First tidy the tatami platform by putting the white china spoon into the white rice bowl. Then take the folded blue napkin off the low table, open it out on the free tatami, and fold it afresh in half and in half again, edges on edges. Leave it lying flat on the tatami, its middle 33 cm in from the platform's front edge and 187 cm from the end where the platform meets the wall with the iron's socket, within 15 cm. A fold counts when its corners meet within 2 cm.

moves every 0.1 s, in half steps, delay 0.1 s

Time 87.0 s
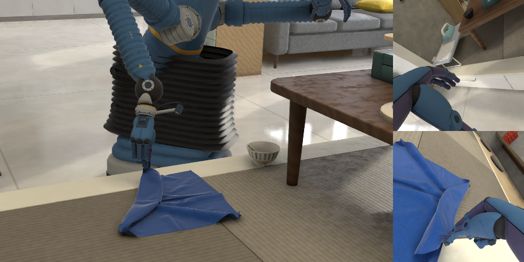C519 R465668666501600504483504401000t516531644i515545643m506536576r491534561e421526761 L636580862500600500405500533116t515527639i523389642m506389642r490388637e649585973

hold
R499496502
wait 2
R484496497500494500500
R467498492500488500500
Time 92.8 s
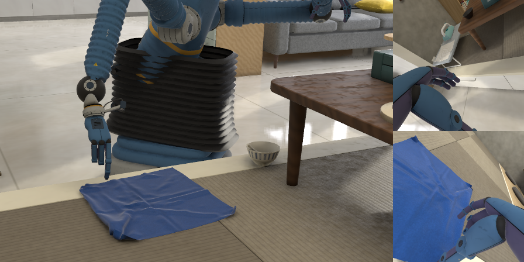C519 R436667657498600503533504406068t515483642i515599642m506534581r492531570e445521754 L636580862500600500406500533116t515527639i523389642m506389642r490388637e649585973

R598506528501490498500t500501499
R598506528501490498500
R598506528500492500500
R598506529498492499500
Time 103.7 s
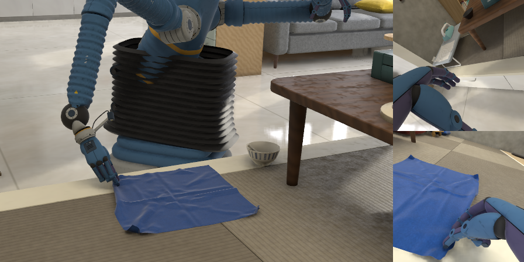C519 R441682669545588515524505403008t516524644i516560642m506535580r491532571e429536751 L636580862500600500406500533116t515527639i523389642m506389642r490388637e649585973

Rt497498500i499500501
hold
Rt498503500i499498501
Rt499505500i500495500
Ri500494500
Rt498504500i500494500
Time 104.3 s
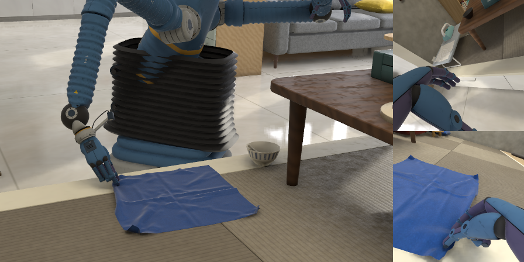C519 R441682669545588515524505403005t517525645i515557642m507534580r491532571e428536751 L636580862500600500406500533116t515527639i523389642m506389642r490388637e649585973

Rt498504500i500495500
Ri500495500
Rt498503499i500494500
Rt498503499i500495500
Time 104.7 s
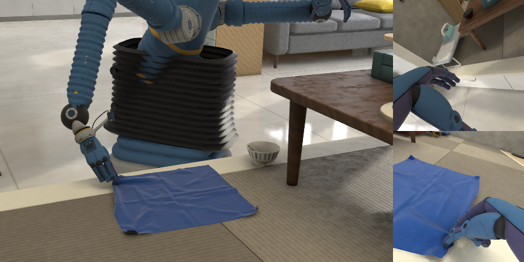C519 R441682669545588515524505403000t517528645i515550642m507535580r491532571e428536751 L636580862500600500406500533116t515527639i523389642m506389642r490388637e649585973

Rt498504499i500495499
Rt498505500i500495500
Ri500495500m500499500
Rt498505500
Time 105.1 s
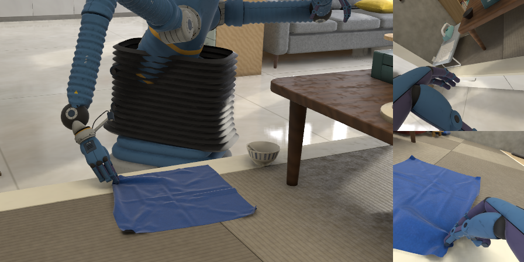C519 R441682669545588515524505403000t516529644i515545643m507535580r491532571e428536751 L636580862500600500406500533116t515527639i523389642m506389642r490388637e649585973

hold
Rt499504499i500497499
Rt499503500i501494498r500500499
Rt499506500i501492496m500499496r500500496
Rm500500496
Rm500500496r500500496
Rm500500496r500501496
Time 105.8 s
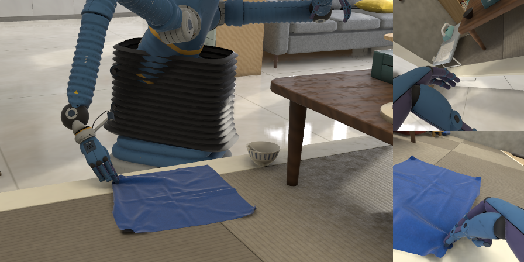C519 R441682669545588515524505403000t516528644i515543643m506535578r491532567e429536751 L636580862500600500406500533116t515527639i523389642m506389642r490388637e649585973

hold
Rm500500496r500501497
Rr500501498
R503492503498500506500m501500496
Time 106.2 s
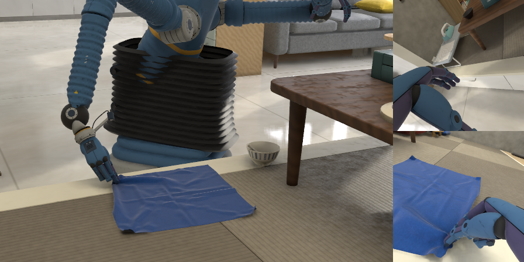C519 R441682669545588515524505403000t516528644i515543643m506536577r491533563e429536751 L636580862500600500406500533116t515527639i523389642m506389642r490388637e649585973

R509482505497498511500
R517466507492496520500t499505500i501493497
R524452511489496528500i501494498m500500496 L499496504
R528448513488496532500r500500501
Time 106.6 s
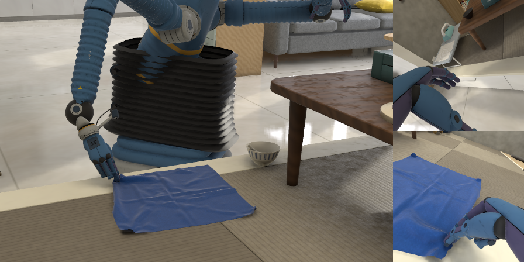C519 R443680670537592513525504403000t516528644i515543643m506536576r491534562e430531753 L636580862500600500406500533116t515527639i523389642m506389642r490388637e649585973

R528456513488496532500m500499497e492456533
R522470509492496527500e480478525
R515482507495498517500i501494497m501499497e478494516
R511488505497498511500t499506500e473504513
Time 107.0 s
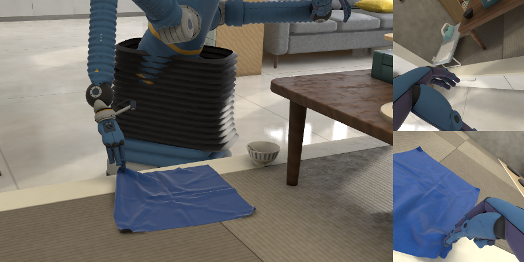C519 R447672671516599507526502404000t516528644i515543643m506536576r491534563e427520761 L636580862500600500406500533116t515527639i523389642m506389642r490388637e649585973

R511488505497498511500t499505500e446516521
R511484505495498511500e418530530
R510484507495498511500e407544532
R514486510496498513500r500500501e407556530
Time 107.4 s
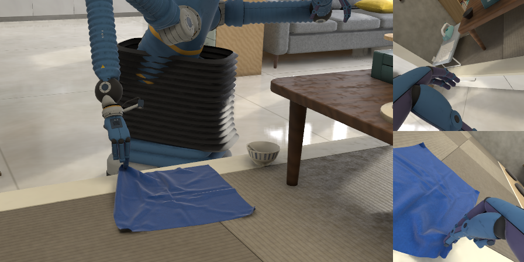C519 R449670672507600504527502404000t516528644i515543643m507536575r491534563e415522767 L636580862500600500406500533116t515527639i523389642m506389642r490388637e649585973

R515488511495498517500e419560526
R516484509495498517500e447548515
R517482507492498519500e476530503
R524480511491496524500e493518496
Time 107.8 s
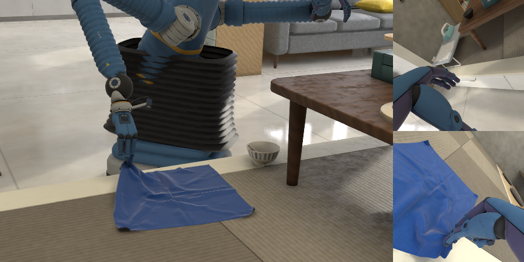C519 R451668673496600500529501404000t516528644i515543643m507536575r491534564e398532774 L636580862500600500406500533116t515527639i523389642m506389642r490388637e649585973

R526476512489496528500e501512490
R520478510491498524500
R513484506493498515500
R505492504
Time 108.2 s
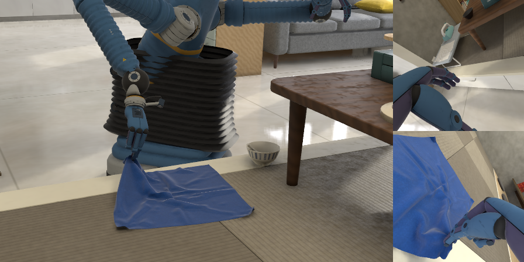C519 R455664675478597493530500405000t516528644i515543643m507536575r491534564e396534775 L636580862500600500406500533116t515527639i523389642m506389642r490388637e649585973

R503496503499500502500
L499496502
hold
hold
